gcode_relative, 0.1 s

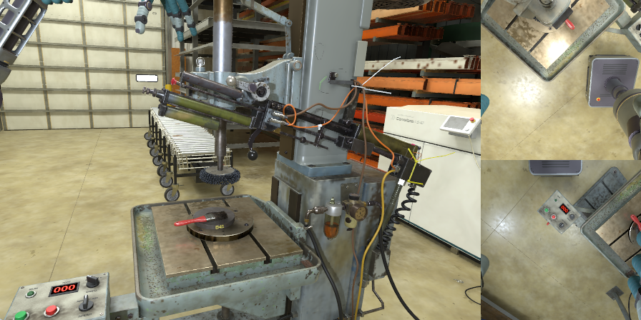R 551 55 832, 0 0 -100, 0 100 0, 202, tips 0 -119 232, 37 116 235, 0 116 235, -37 116 235. L 524 617 800, 0 0 -100, 0 -100 0, 202, tips 0 120 232, 37 -162 208, 0 -117 234, -37 -162 208. Camera 1340 -416 648, -40 88 -26, 91 42 3

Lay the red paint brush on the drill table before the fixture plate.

T2 M100 (middle) 0.0 1.0 0.0
